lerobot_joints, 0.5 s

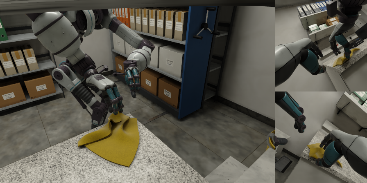R joints 33 123 -59 134 -11 -59 147, 448 -676 911, 33 -30 -89, 66 -60 45, 54, tips 21 21 153, 30 96 154, 6 96 154. L joints 86 -6 -91 93 -36 -28 91, 511 -554 936, 30 -79 -53, -19 50 -85, 40, tips 21 -28 153, 30 -88 155, 6 -88 154. Torso joints 407. Camera 670 -1273 1339, -17 86 -48, 98 18 -3
{"right_j1.pos": 32.9, "right_j2.pos": 123.3, "right_j3.pos": -58.9, "right_j4.pos": 133.9, "right_j5.pos": -11.3, "right_j6.pos": -58.5, "right_j7.pos": 146.8, "right_grip.pos": 46, "right_thumb_x.pos": 21.5, "right_thumb_y.pos": 20.9, "right_thumb_z.pos": 153.4, "right_index_x.pos": 29.7, "right_index_y.pos": 95.6, "right_index_z.pos": 154.4, "right_middle_x.pos": 5.7, "right_middle_y.pos": 95.7, "right_middle_z.pos": 154.5, "left_j1.pos": 86.4, "left_j2.pos": -5.6, "left_j3.pos": -91.2, "left_j4.pos": 92.8, "left_j5.pos": -36.4, "left_j6.pos": -28.1, "left_j7.pos": 91.4, "left_grip.pos": 34, "left_thumb_x.pos": 21.4, "left_thumb_y.pos": -27.6, "left_thumb_z.pos": 153.4, "left_index_x.pos": 29.7, "left_index_y.pos": -88.1, "left_index_z.pos": 154.6, "left_middle_x.pos": 6.0, "left_middle_y.pos": -88.0, "left_middle_z.pos": 154.5, "t1.pos": 407.4}

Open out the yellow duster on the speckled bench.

{"right_j1.pos": 41.4, "right_j2.pos": 134.6, "right_j3.pos": -63.8, "right_j4.pos": 129.1, "right_j5.pos": -1.5, "right_j6.pos": -34.4, "right_j7.pos": 143.0, "right_grip.pos": 50, "right_thumb_x.pos": 21.5, "right_thumb_y.pos": 18.1, "right_thumb_z.pos": 153.3, "right_index_x.pos": 29.7, "right_index_y.pos": 98.1, "right_index_z.pos": 154.4, "right_middle_x.pos": 5.7, "right_middle_y.pos": 98.0, "right_middle_z.pos": 154.4, "left_j1.pos": 86.3, "left_j2.pos": -5.6, "left_j3.pos": -91.2, "left_j4.pos": 92.6, "left_j5.pos": -36.4, "left_j6.pos": -28.0, "left_j7.pos": 91.4, "left_grip.pos": 34, "left_thumb_x.pos": 21.2, "left_thumb_y.pos": -27.4, "left_thumb_z.pos": 153.5, "left_index_x.pos": 29.7, "left_index_y.pos": -87.5, "left_index_z.pos": 154.8, "left_middle_x.pos": 6.0, "left_middle_y.pos": -88.1, "left_middle_z.pos": 154.5, "t1.pos": 407.5}
